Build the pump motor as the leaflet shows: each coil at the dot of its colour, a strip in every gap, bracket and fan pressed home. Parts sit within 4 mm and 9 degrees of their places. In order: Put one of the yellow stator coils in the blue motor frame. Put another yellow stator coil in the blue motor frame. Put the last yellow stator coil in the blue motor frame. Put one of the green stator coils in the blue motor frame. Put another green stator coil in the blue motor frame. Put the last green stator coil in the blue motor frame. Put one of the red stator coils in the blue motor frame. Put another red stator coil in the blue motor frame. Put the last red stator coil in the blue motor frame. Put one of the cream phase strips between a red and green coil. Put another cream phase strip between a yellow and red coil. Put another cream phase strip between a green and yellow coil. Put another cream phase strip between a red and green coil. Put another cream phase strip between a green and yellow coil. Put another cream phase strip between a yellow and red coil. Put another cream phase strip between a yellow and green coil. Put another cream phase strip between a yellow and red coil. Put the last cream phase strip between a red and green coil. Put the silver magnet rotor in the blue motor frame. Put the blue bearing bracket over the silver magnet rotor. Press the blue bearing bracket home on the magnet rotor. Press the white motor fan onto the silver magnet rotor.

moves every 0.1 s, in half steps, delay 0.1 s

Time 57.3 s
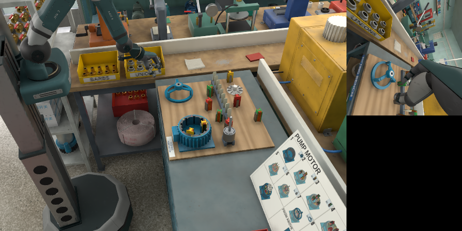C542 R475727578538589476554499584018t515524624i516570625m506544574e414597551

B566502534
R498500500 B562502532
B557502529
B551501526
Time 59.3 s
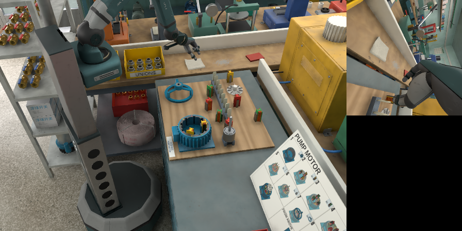C542 R529736624552583481537498593026t515518624i515576625m506544574e466609588

R606548494492496479500
R604548494492496479500
R604548494492496479500
R598546494490496481500
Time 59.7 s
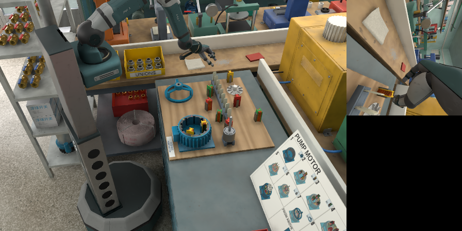C542 R552746623564574478535498594027t515518624i515576625m506544574e478626588

R586540497493496483500
R564530497495498486500
R544520499495498490500
R522510500
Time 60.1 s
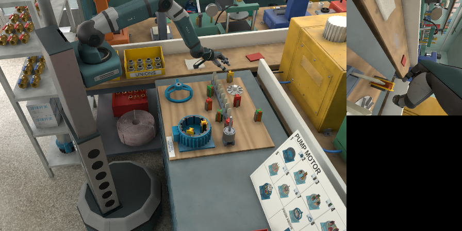C542 R570754622572564475533500595027t515518624i515576625m506544574e484642587

hold
hold
R500498500
hold
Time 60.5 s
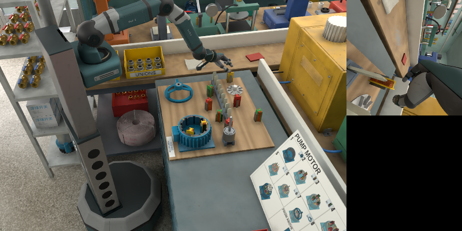C542 R573756622574562475532500595027t515518624i515576625m506544574e485645587

hold
R500516502
R498530502502500498500
R498534502
R500528500t500505500i500495500
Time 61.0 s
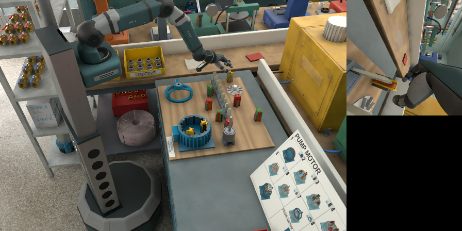C542 R573759622574562475532500595027t515518624i515576625m506544574e485648587

R498516500
Rt500505500i500495500
Rt500504500i500494500
R500500500t500503500
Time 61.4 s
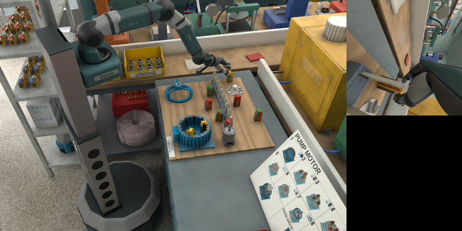C542 R573762622575562475532499595020t515523624i515572625m506544574e486652587

Rt500503500i500494500
Rt500498500i500494500
Ri500494500
Rt500502500i500497499
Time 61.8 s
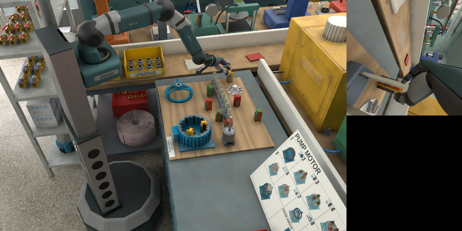C542 R573762622575562475532499595015t515525624i515566626m506544574e486652587

Rt501507499i501495498m500500498
R500500498500502504500i501497498m500500497
R504498500505508516500t500505499i500497499
R506496500510516529500m500500497
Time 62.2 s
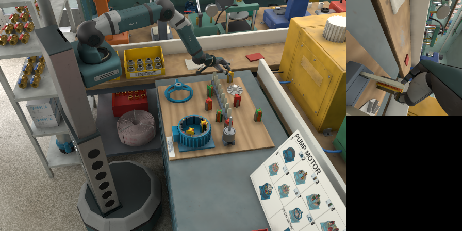C542 R573762622574563475532500595013t515526624i516562625m506544572e486652587

R508494499515524539500m500500497
R508494499519530543500i501496499m500500497
R510494499523536542500m500500497
R510494499527542540500t501505499i501495499
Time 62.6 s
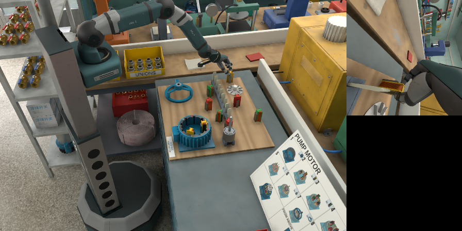C542 R574762622551582473547500588012t515526624i515563625m506544569e486649586

R508496499531548536500m500500498
R508496497533552534500
R508498493534556529500m500500498
R508498493538560525500t501506499
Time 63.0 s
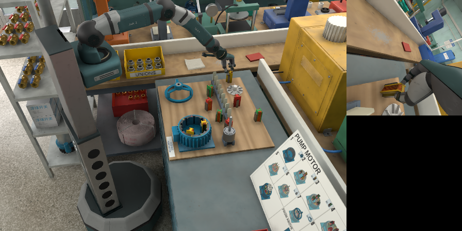C542 R574762622517597481575500567011t515527624i516562625m506544566e487650584

R505500492540560521500i500495499
R503500492541560517500
R501500490543560511500t501506499i500494498m500501499
R499502488543556507500m500501498
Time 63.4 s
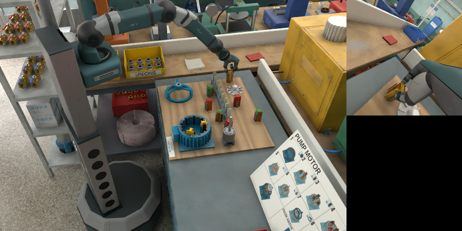C542 R575762621498600507596500527010t515528624i515562625m506544565e488651582

R497502490544552503500t501507499i501493498
R497502492544548499500
R495504492544542495500t501508498
R495504492541538491500i501492498
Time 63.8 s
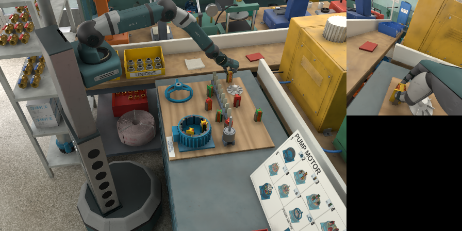C542 R575762620505592539599500488010t515528624i515561625m506545563e488649580

R495504492539530489500t501509498
R496504494533524489500t502508498
R498502496521514492500
hold
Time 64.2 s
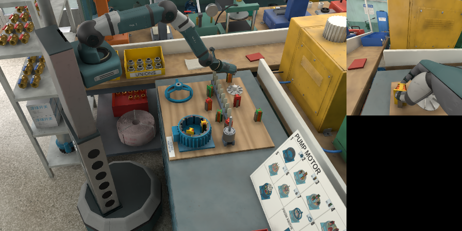C542 R574762620523577560594500465010t515528624i515561625m506545563e489651580

hold
hold
R500498502486490505500
R502496504473482510500
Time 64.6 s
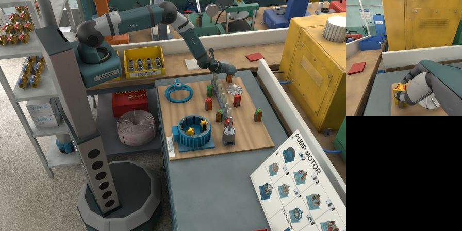C542 R574762620525574562593500463010t515528624i515561625m506545563e489652580

R504496504467476511500
R504496504471476508500
R502498504482484505500
hold
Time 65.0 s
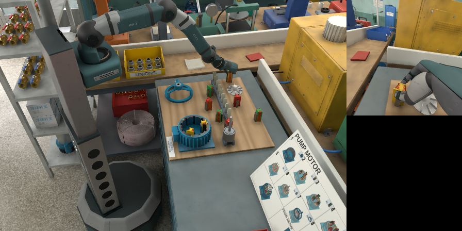C542 R575762620511587548597500478010t516528624i515561625m506545563e488649580

hold
R500500500500500500500
hold
Rt500516495i503484494m500500501
Rt502528490i505473488
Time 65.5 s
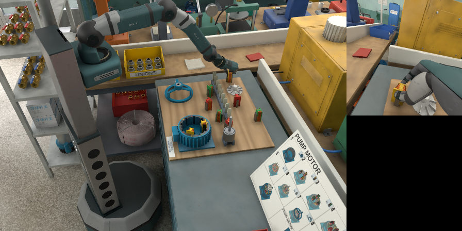C542 R575762620509589545598500480010t516528624i515561625m506545563e488649580

R500486500t503533486i507468484
R500460500t503533486
R498434498t503534486i506468484m500500499
R498414496
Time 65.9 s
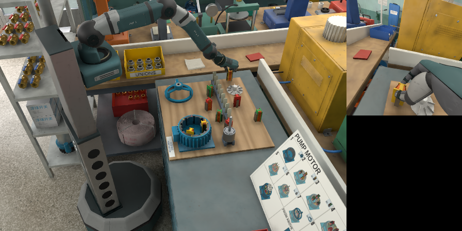C542 R575757620510589545598500480008t516530624i516560625m506545564e488646580

R486414479500502500500
R468428450500506500500
R450446422500510500500
R438462405500514502500
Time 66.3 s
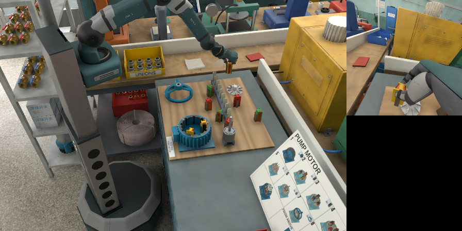C542 R570741613512588545597499477008t515530624i516560625m506545563e484629577

R434476395500516502500
R431486393500516500500
R429492391500518500500
R429494389500520500500
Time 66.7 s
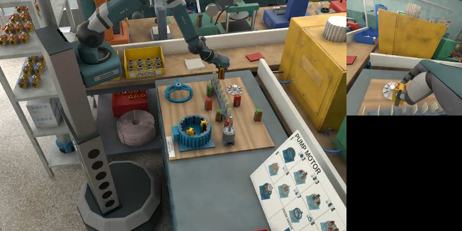C542 R556736590517588544594499466008t515530624i516560625m506545563e480615567

R429494389500520500500
R429494389500522500500
R429494389500524500500
R429494387500524500500
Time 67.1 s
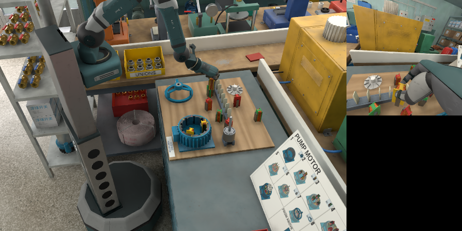C542 R541734567524588542587499452008t515530624i516560625m506545563e476607556

R429494387500526500500
R429496387500528500500
R429496387500530500500
R427498387500530500500
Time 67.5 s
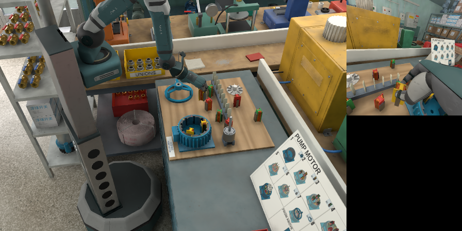C542 R526733544532587537576499435008t515530624i516560625m506545563e472603545

R431502393500530500500
R438512401500528500500
R452526422500524500500
R470536452500514500500
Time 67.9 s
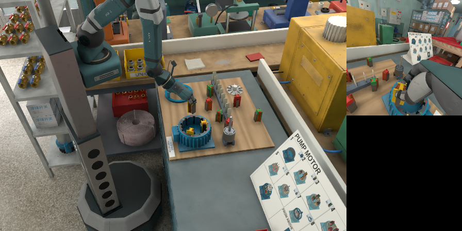C542 R514734525539587530563499422008t515530624i516560625m506545563e469602531

R486532477
R493516491498502500500t505533485i506468483
hold
hold
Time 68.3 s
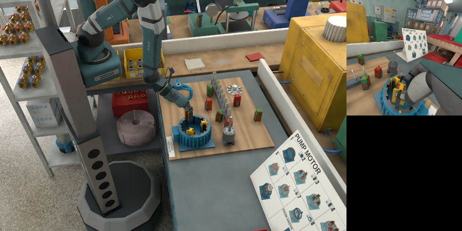C542 R510740519541587527558498418008t515530624i516560625m506545563e472608526

hold
R494502494508508499500
R489504491514516499500
R489504493510512499500
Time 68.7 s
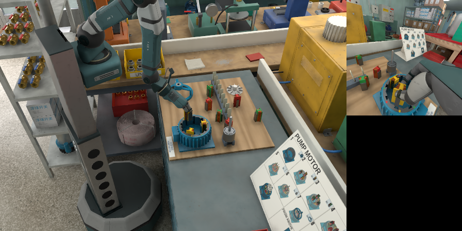C542 R509740518543586528554501416008t516530624i516560625m506545563e472608525

hold
hold
hold
R500504502498498500500
R500512502496496498500
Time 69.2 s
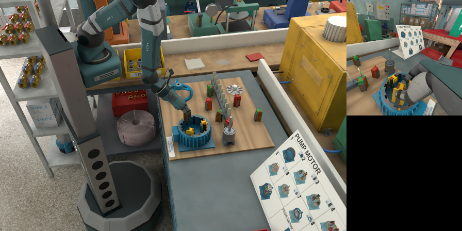C542 R509741518544585529551503414008t516530624i516560625m506545563e472609524

R500516502
R502516502
R500510502
hold
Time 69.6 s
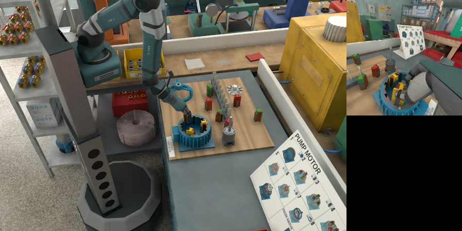C542 R509744518544585529553502415008t516530624i516560625m506545563e474613523

hold
R500522502498498502500
R502544502496496502500
R504550502496496502500
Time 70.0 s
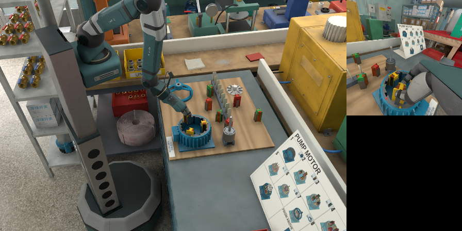C542 R509746518543585529553501415008t516530624i516560625m506545563e476615523

R502542502498496500500t503526490i505475488
R500522502t500509498i501491497
Rt500499500i500501500
R500500500500500500500t500497500i500503500
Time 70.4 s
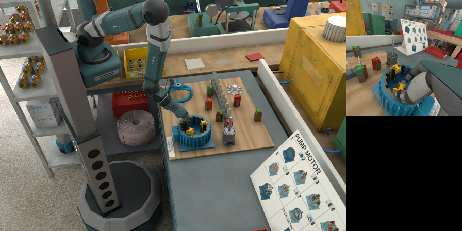C542 R509755519542586528555500417008t516529624i516560625m506545563e480624522

Rt500496499i500505500
Rt500495500i500507500m500499505
Rt499496500m500499504
Rt500499500m500499507
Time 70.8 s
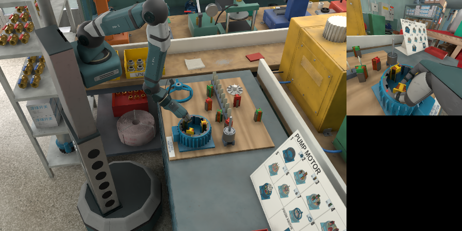C542 R509755519542586528555500417015t516525624i515566625m506545564e481624522

Rt500501500m500500506
Rm500500503
Rm500500502
Rm500500502
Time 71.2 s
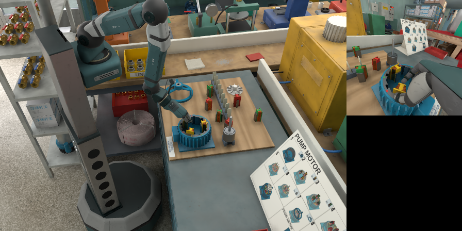C542 R509755519542586528555500417018t516524624i515569625m506544571e481624522

Rt499500500
R500496500m500500502
R500478500m500500502
R502458504498496502500
R510454523490484505500
R524462544483468507500t500497500i500503500
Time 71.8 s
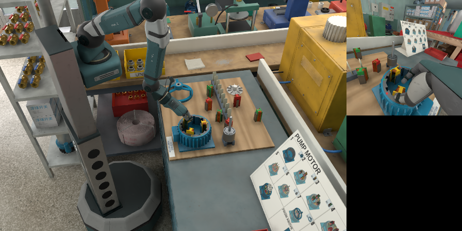C542 R510750519541587528556500417017t515524624i515569625m507543574e478619523

R540482571471450510500
R549498590463436511500
R552508602459430509500
R553512606458428507500
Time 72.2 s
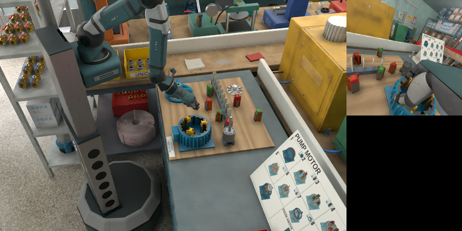C542 R516746532526594522581491442021t515522624i516572625m507543574e478612534

R551514608458428505500
R551514610458428503500
R549516610458430501500
R547518611458430499500
